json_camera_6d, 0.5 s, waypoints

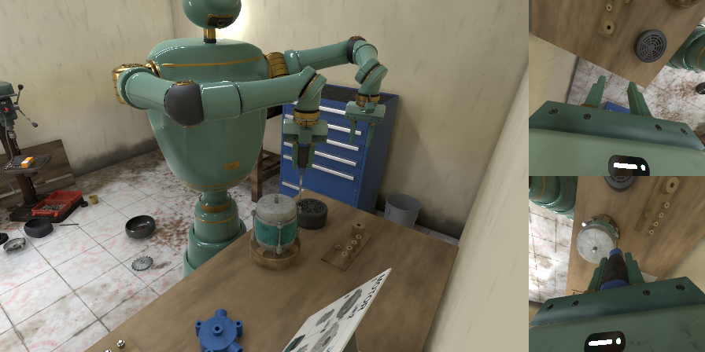R 103 -31 840, -1 89 46, 100 4 -6, 29. L 308 -111 996, -1 88 47, -91 -20 36, 40. Base. Camera 676, 1 -88 -47
{"right": {"position": [0.103, -0.031, 0.840], "rotation": [0.076, -0.461, 0.884, 0.997, 0.044, -0.062], "gripper": 0.029}, "left": {"position": [0.308, -0.111, 0.996], "rotation": [-0.414, 0.424, -0.806, -0.910, -0.202, 0.361], "gripper": 0.040}, "base": [0.000, 0.000, 0.000]}

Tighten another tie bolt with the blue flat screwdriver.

{"right": {"position": [0.101, -0.028, 0.841], "rotation": [0.097, -0.466, 0.879, 0.995, 0.056, -0.080], "gripper": 0.019}, "left": {"position": [0.308, -0.111, 0.996], "rotation": [-0.414, 0.424, -0.805, -0.910, -0.202, 0.361], "gripper": 0.040}, "base": [0.000, 0.000, 0.000]}
